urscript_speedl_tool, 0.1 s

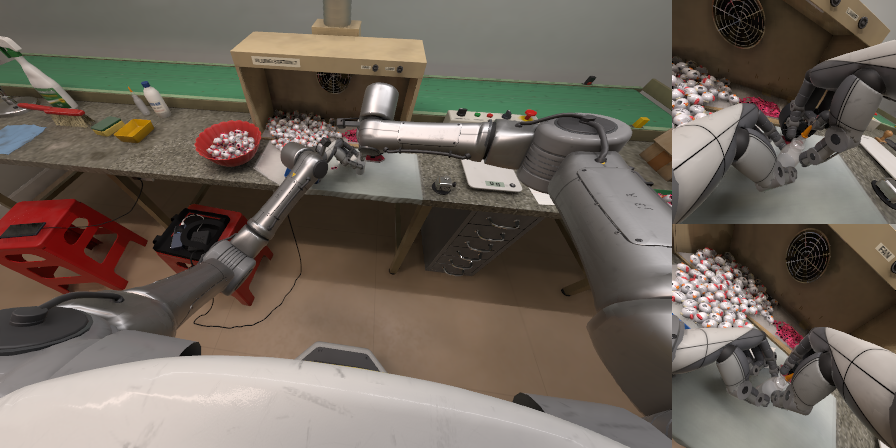R 84 458 617, 1 100 0, 1 -1 100, 16, tips 15 28 134, 17 74 136, 6 47 78, -11 43 71. L 80 496 620, 86 52 -4, -5 0 -100, 15, tips 15 -28 134, 17 -69 136, 7 -48 67, -11 -47 60. Camera 1294, 0 81 58, 100 0 0

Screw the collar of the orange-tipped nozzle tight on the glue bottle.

speedl(in_tool([-0.001, 0.000, 0.000, 0.00, 0.01, -1.81]), a=5) # right
rq_move(216) # right
set_thumb([0.000, 0.000, 0.000]) # right
set_index([0.000, 0.000, 0.000]) # right
set_middle([0.000, 0.000, 0.000]) # right
set_ring([0.000, 0.000, 0.000]) # right
speedl(in_tool([0.003, 0.000, 0.005, 0.00, 0.00, 0.00]), a=5) # left
rq_move(255) # left
set_thumb([0.000, 0.000, 0.000]) # left
set_index([0.000, 0.000, 0.000]) # left
set_middle([0.000, 0.000, 0.000]) # left
set_ring([0.000, 0.000, 0.000]) # left
